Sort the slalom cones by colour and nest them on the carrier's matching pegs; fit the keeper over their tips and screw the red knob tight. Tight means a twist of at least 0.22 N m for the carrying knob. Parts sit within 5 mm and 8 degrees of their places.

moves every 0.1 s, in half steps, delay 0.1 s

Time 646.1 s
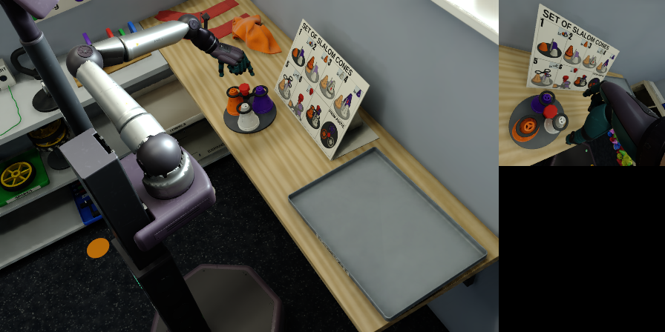C549 R446797609500600500599500486062t515494624i515599626m506544574r490540566l479539560e353725553

done
